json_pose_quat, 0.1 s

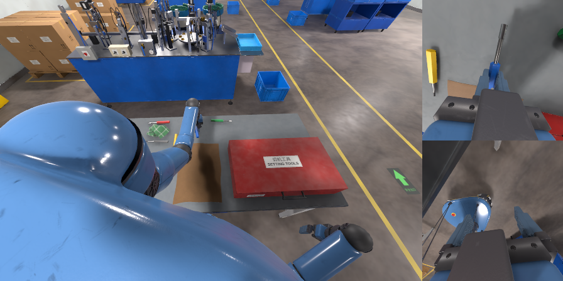R 342 -353 838, 0 0 -100, 0 -100 0, 94. L 564 454 852, 0 -1 -100, 68 -73 1, 19. Base. Head 32 55. Camera 91 38 1610, 49 30 -82, 53 -85 0
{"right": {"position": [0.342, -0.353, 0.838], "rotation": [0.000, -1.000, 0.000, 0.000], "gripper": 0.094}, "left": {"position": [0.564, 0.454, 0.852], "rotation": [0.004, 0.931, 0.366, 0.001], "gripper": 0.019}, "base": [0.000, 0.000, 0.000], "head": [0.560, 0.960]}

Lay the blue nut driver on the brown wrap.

{"left": {"position": [0.551, 0.444, 0.856], "rotation": [0.003, 0.905, 0.426, 0.001], "gripper": 0.013}, "base": [0.000, 0.000, -0.001]}
